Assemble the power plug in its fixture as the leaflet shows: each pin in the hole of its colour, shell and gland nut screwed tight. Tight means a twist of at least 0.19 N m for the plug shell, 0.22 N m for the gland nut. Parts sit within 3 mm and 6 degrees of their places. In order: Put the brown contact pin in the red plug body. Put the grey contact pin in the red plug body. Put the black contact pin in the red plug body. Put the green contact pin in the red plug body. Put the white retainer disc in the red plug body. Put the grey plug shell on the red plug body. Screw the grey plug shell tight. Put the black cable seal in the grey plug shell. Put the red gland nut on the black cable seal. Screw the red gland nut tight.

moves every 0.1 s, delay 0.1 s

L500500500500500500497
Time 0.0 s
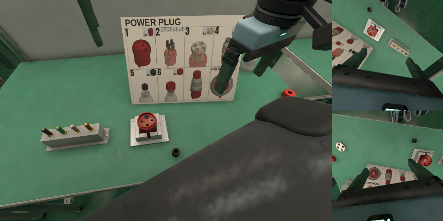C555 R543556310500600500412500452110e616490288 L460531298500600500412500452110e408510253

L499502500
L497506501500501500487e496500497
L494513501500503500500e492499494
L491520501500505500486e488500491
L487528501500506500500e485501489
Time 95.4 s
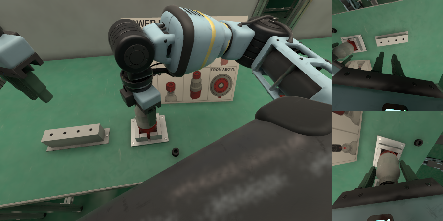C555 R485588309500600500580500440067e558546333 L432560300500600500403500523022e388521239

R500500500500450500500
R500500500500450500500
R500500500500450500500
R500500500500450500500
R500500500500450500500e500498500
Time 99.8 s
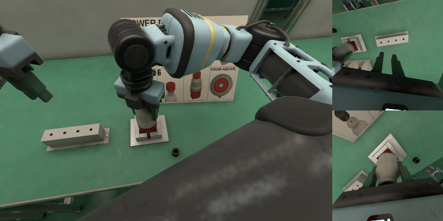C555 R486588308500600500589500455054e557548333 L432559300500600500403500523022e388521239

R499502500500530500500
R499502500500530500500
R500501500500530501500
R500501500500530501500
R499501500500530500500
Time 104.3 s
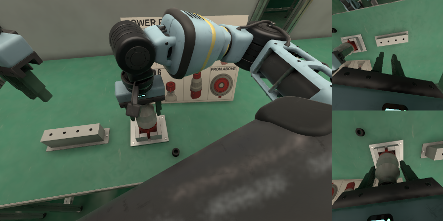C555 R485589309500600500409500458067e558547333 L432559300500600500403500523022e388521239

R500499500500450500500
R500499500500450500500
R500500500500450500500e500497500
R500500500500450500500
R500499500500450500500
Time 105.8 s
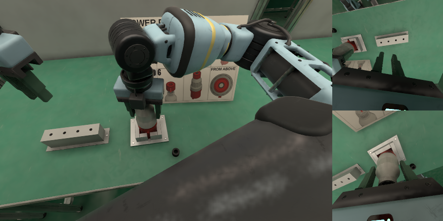C555 R486588308500600500599500510067e558546333 L432559300500600500403500523022e388521239

R500500500500450500500
R500500500500450500500
R500499500500450500500e500498500
R500500500500451500500
R500500500500459500500
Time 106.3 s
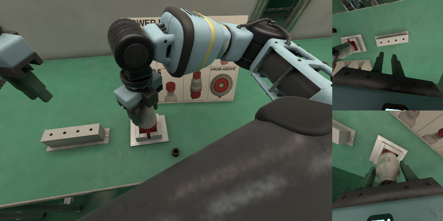C555 R486588309500600500543500590067e557546333 L432559300500600500403500523022e388521239

R500500500500471500500
R500499501500484500500
R500500500500494500500
hold
R500500500500500500497
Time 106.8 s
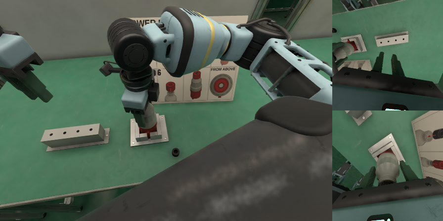C555 R486588309501600500516500599067e557547333 L432559300500600500403500523022e388521239

R500500500500500500496
R500500500500500500497
hold
R500500500500501500497
hold
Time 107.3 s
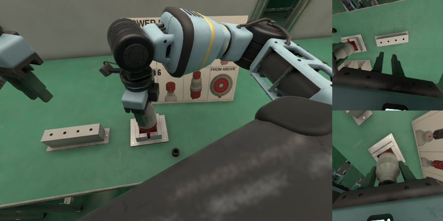C555 R486588309501600500516500599057e557547333 L432559300500600500403500523022e388521239

R500500500500500500497
hold
R500500500500500500497
hold
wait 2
R500500500500503500500
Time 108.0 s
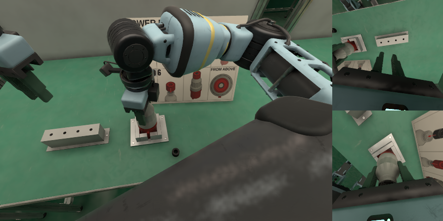C555 R486588309501600500516500599054e557547333 L432559300500600500403500523022e388521239

R500501500500509500500
R500502500500516500500
R500502500500524500500
R500502500500529500500
R500502500500530500500
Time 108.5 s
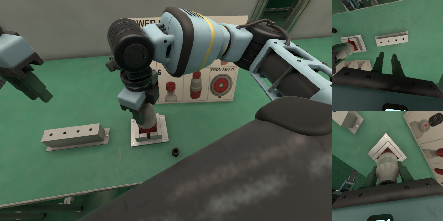C555 R486588309500600500548500588054e557547333 L432559300500600500403500523022e388521239

R500502500500530500500
R500502500500531500500
R500502500500531500500
R500502500500531500500
R500502500500531500500
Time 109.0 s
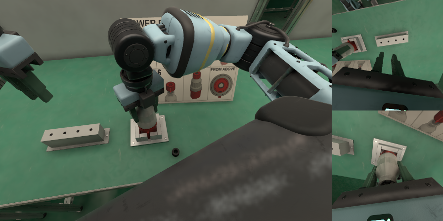C555 R486588309500600500590500543054e557548333 L432559300500600500403500523022e388521239

R500502500500531500500
R500501500500531500500
R500502500500531500500
R500502500500530500500
R500501500500530500500
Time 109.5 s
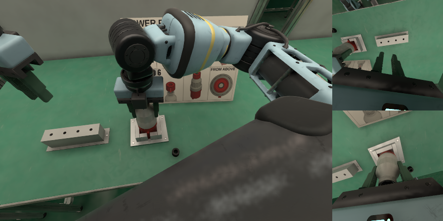C555 R486588309500600500600500493054e557549333 L432559300500600500403500523022e388521239

R499501500500531500500
R499502500500531500500
R499502500500530500500
R500502500500530500500
R500501500500531500500
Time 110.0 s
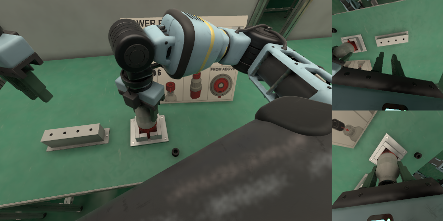C555 R486588309500600500577500436054e557550333 L432559300500600500403500523022e388521239

R499502500500530500500
R499502500500530500500
R499501500500531500500
R499501500500531500500
R499501500500530500500
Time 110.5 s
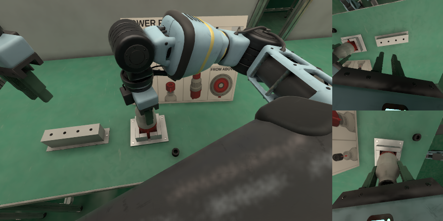C555 R485589309500600500535500406054e557551332 L432559300500600500403500523022e388521239

R499502500500530500500
R499502500500530500500
R499501500500530501500
R499501500500530501500
R500502500500531500500
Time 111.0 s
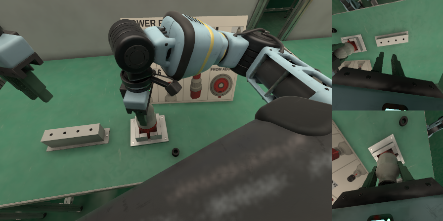C555 R485589309500600500474500403054e557552332 L432559300500600500403500523022e388521239

R500502500500531500500
R499501500500530500500
R499501501500530500500
R499501501500530500500
R499501500500530500500
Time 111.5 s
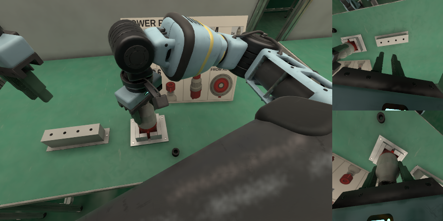C555 R485589309500600500430500428054e556554332 L432559300500600500403500523022e388521239

R500502500500531500500
R500501500500531501500
R500501500500530500500
R499502500500530500500
R500502500500530500500
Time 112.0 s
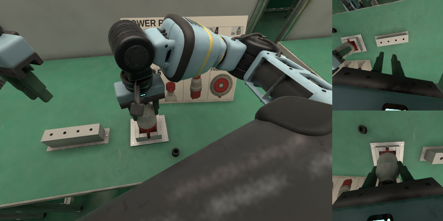C555 R485589309500600500401500483054e556555332 L432559300500600500403500523022e388521239

R500501500500531500500
R500501500500531500500
R500501500500530500500
R500502500500530500500
R500501500500530500500
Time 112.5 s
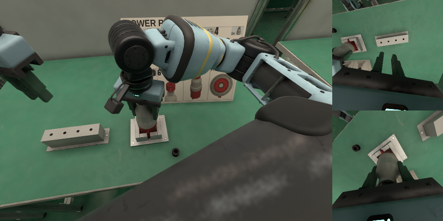C555 R485589309500600500408500539053e556557331 L432559300500600500403500523022e388521239

R500501500500528500500
R500502500500522500500
R500502500500514500500
R500502500500506500500
hold
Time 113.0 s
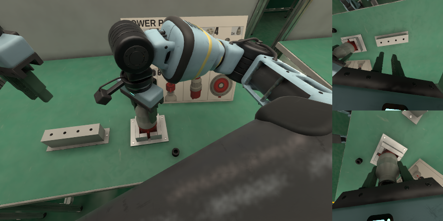C555 R485589309500600500423500564053e555558331 L432559300500600500403500523022e388521239

hold
R500500500500500500500
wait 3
R500500500500500500513
hold
hold
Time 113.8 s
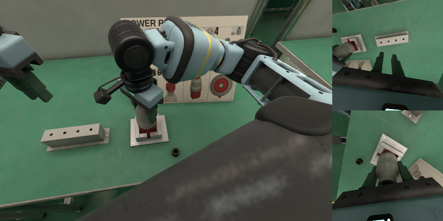C555 R485589309500600500423500564066e555558331 L432559300500600500403500523022e388521239

hold
R500500500500496500500
R500501500500487500500e504487503
R500502500500476500500e507474505
R501501500500463500500e506467504
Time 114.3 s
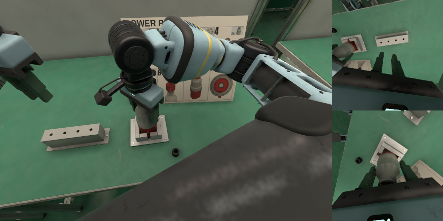C555 R485589309500600500415500553066e557552332 L432559300500600500403500523022e388521239

R500500500500454500500
R500499500500451500500e502492501
R500500500499450500500
R500499500500450500500
R499500500500450500500
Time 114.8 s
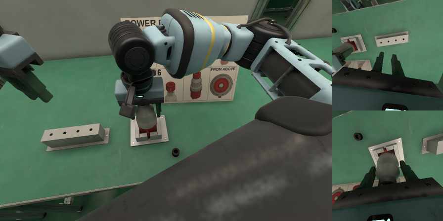C555 R485589309500600500408500461066e558547333 L432559300500600500403500523022e388521239

R499500500500450500500e500498500
R500499501500450500500
R500499501500450500500
R500500500500450500500
R500500500500450500500
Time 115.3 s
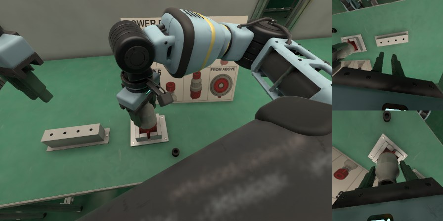C555 R485589309500600500467500406066e558547333 L432559300500600500403500523022e388521239

R500500500500449500500e500497500
R500500500500450500500
R500500500500450500500
R501500500500450500500
R500500500500450500500
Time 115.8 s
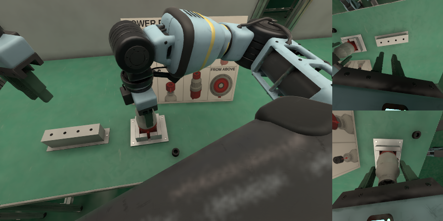C555 R485589309500600500557500418066e558547333 L432560300500600500403500523022e388521239

R500500500500450500500e500498500
R500500500500450500500
R500500500500450500500
R500500500500450500500
R500500500500450500500
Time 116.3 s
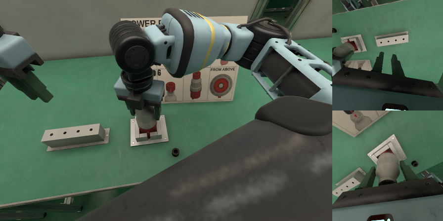C555 R486589309500600499600500497066e558547333 L432560300500600500403500523022e388521239

R500500499500450500500e501497501
R500500499500450501500
R500499500500450501500
R499499501500451500500
R499500500500453500500
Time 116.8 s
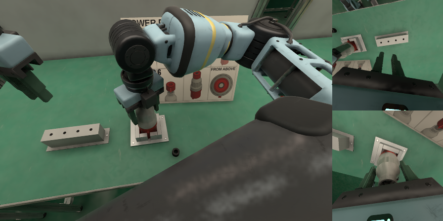C555 R486589309500600500562500578066e558546333 L432559300500600500403500523022e388521239

R500500500500462500500e500498500
R501500500500474500500
R500500500500487500500
hold
R500500500
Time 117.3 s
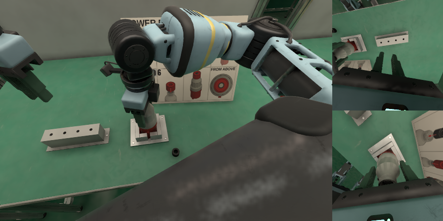C555 R485589309500600500516500599066e558546333 L432559300500600500403500523022e388521239

R500500500500500500497
hold
R500500500500500500497
hold
R500500500500501500497
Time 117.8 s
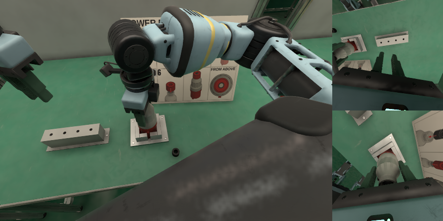C555 R486589309500600500516500599060e558546333 L432559300500600500403500523022e388521239

hold
R500500500500500500497
hold
R500500500500500500497
hold
hold
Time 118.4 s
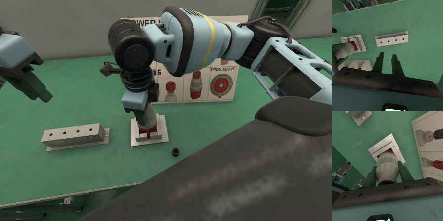C555 R486589309500600500516500599054e558546333 L432559300500600500403500523022e388521239

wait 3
R500500500500502500500
R500501500500507500500
R500502500500514500500
R500502500500523500500
R500502500500529500500
R500502499500530500500
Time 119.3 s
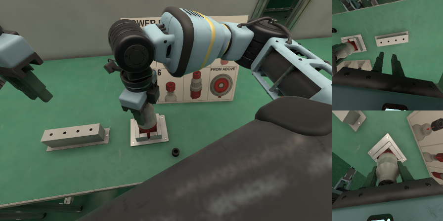C555 R486589309500600500547500589053e558546333 L432559300500600500403500523022e388521239

R500502499500530500500
R500502499500531500500
R500502499500531500500
R500501499500531500500
R500501499500531500500
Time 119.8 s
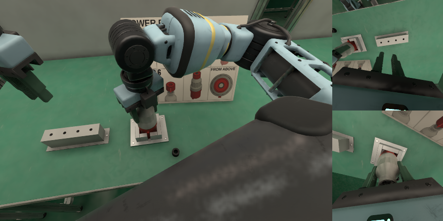C555 R486589309500600500584500554053e558547333 L432559300500600500403500523022e388521239

R500501499500530500500
R500502499500530500500
R499502499499531500500
R499501499499531500500
R500501499500531500500
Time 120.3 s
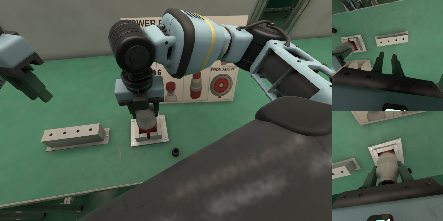C555 R486589309500600500600500501054e557548333 L432559300500600500403500523022e388521239

R500501500500530500500
R499502500500530500500
R499502500500531500500
R499501500500531500500
R499501500499531500500
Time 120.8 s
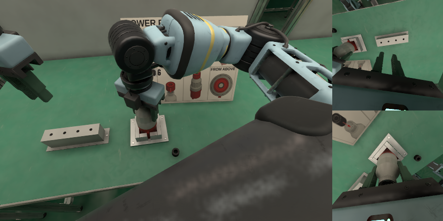C555 R485589308500600500585500447053e557549333 L432559300500600500403500523022e388521239

R499501500500531500500
R499502500500531500500
R499501500500530501500
R499501500500530501500
R499501500500531500500
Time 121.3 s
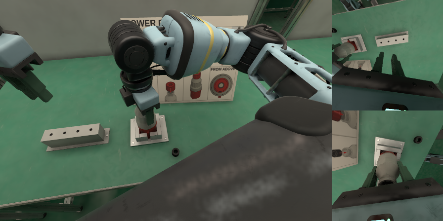C555 R485589308500600500543500410054e557550333 L432559300500600500403500523022e388521239

R500501500500531500500
R500502500500530500500
R500502500500530500500
R499501500500530500500
R499501500500530500500
